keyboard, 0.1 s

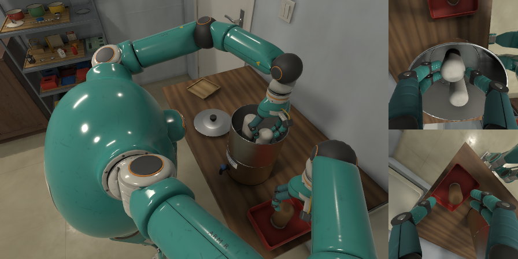R 251 584 239, 0 100 0, -91 0 42, 66, tips 0 -42 145, 12 41 147, -12 41 147. L 212 530 464, 0 100 0, -98 0 -19, 41, tips 0 29 145, 12 -29 147, -12 -28 147. Base. Camera 770, -2 74 68, 100 3 0

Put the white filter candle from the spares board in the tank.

L> z5 thumb 0 2 0 index 0 -2 0 middle 0 -2 0
